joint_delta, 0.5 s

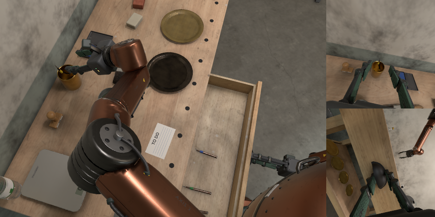R joints 9 51 -83 84 -128 -59 -107, 296 -129 48, 71 70 0, 0 0 100, 32. L joints 96 43 -119 78 50 -64 -62, 846 339 363, 63 53 -57, 64 -77 0, 60. Torso joints 482. Camera 255 340 1113, 36 -21 -91, -48 -88 2

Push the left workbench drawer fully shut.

R500501500501501501500468 L513508505522509482497500
